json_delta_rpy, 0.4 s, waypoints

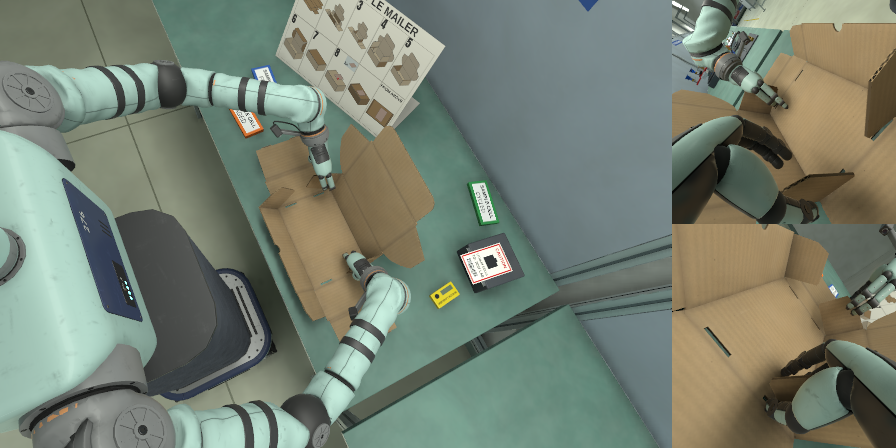R 473 -112 14, 10 3 -99, -1 100 3, 12, tips 14 34 102, 16 80 106, 3 38 105. L 489 121 86, 13 0 -99, 2 100 0, 45, tips 13 -9 105, 17 -66 105, 3 -67 105. Base. Camera 231 -233 971, 25 24 -94, 89 -44 12

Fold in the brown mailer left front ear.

{"right": {"position": {"x": -0.3, "y": -1.3, "z": -14.1}, "rotation": {"roll": -1.7, "pitch": 0.3, "yaw": -0.1}, "grip": 0.00, "thumb": {"thumb_x": 0.2, "thumb_y": 4.5, "thumb_z": -0.8}, "index": {"index_x": 1.7, "index_y": -2.3, "index_z": 0.5}, "middle": {"middle_x": 0.7, "middle_y": -2.1, "middle_z": -1.3}}, "left": {"position": {"x": 0.5, "y": 0.6, "z": -34.7}, "rotation": {"roll": -0.1, "pitch": -0.2, "yaw": 0.2}, "grip": 0.39, "thumb": {"thumb_x": 0.0, "thumb_y": -6.8, "thumb_z": 0.0}, "index": {"index_x": 0.0, "index_y": 8.1, "index_z": 0.0}, "middle": {"middle_x": 0.0, "middle_y": 8.2, "middle_z": 0.0}}, "base": {"forward": -0.1, "left": 0.0, "turn_left": 0.0}}
